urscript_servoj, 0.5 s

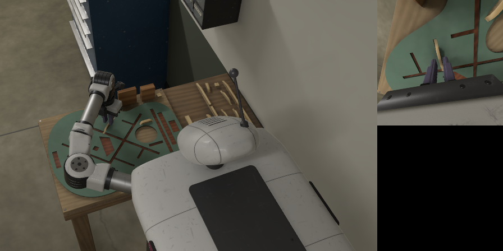R joints -65 98 85 98 82 93 11, 741 132 36, 0 0 -100, -71 -70 0, 15. Torso joints 581. Base. Camera -342 364 1404, 54 -30 -78, -40 -91 7
servoj([-1.1269, 1.7080, 1.4883, 1.7181, 1.4225, 1.6313, 0.1943])
rq_move(221)
set_torso([0.581])
set_base([0.000, 0.000, 0.0000])

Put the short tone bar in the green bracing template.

servoj([-1.0741, 1.7606, 1.4571, 1.8500, 1.3578, 1.6257, -0.1703])
set_base([0.000, 0.000, -0.0001])
